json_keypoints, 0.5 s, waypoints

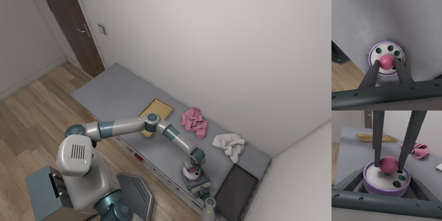R 565 -221 27, 25 92 -31, 96 -26 0, 123. L 562 -231 74, 0 0 -100, 97 -23 0, 46. Base. Camera 234 -412 1283, 32 46 -83, 81 -58 -1
{"right": {"points": [535.1, -331.1, 64.3, 496.3, -202.4, 26.8, 633.9, -239.8, 27.1]}, "left": {"points": [562.5, -230.9, 194.3, 594.7, -238.9, 74.3, 530.2, -223.5, 74.3]}, "base": [0.0, 0.0, 0.000]}

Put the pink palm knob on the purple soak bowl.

{"right": {"points": [536.0, -330.8, 66.0, 501.1, -203.8, 28.4, 628.7, -237.4, 28.0]}, "left": {"points": [561.8, -230.9, 188.4, 589.5, -237.8, 68.5, 534.9, -224.5, 68.3]}, "base": [0.2, 0.1, -0.001]}
